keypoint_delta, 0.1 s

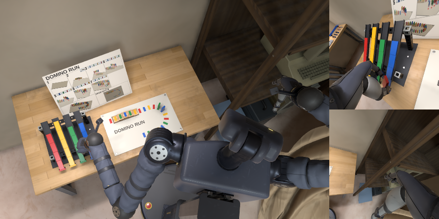R 514 884 446, 0 100 0, 19 0 98, 96, tips 15 -12 123, 21 106 124, 4 106 125, -13 107 122, -28 104 102. L -250 1359 347, 24 97 -5, 95 -25 -18, 9, tips 15 -30 124, 15 -65 125, 6 -45 63, -10 -42 56, -22 -42 51. Base. Camera 1470, 8 92 39, 100 -9 0

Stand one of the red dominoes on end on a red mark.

R500500500t500500500 L542503537504497510524494513t501489497i502510498m500500500r500498499l501501501 B500500500
